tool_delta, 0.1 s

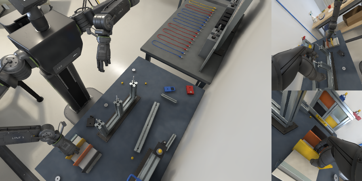R -329 893 135, 0 100 0, 83 0 -56, 23, tips 13 21 105, 20 57 106, 6 57 106, -8 34 55, -18 33 50. L -153 573 490, 0 100 0, 7 0 100, 54, tips 13 -6 105, 20 -73 105, 6 -73 105, -9 -34 55, -18 -33 50. Base. Camera 965, 2 86 51, 100 -2 0

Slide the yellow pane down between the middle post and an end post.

R500500501500500500497t500502500i500499500m500499500r499500500l500500499 L500500500500500500501t500500500i500501500m500500500l500500500
